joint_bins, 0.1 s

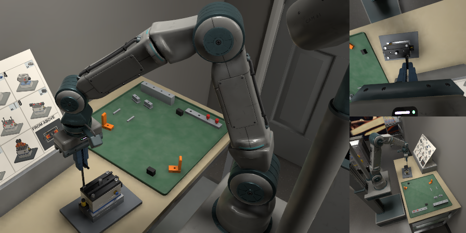R joints -16 17 14 112 -5 52 -138, 452 205 200, 0 0 -100, 17 99 -1, 4. Torso joints 505. Base. Camera -101 662 922, 41 -67 -62, -81 -58 8

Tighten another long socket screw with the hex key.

126 127 126 130 129 125 142 0 128 128 128 128
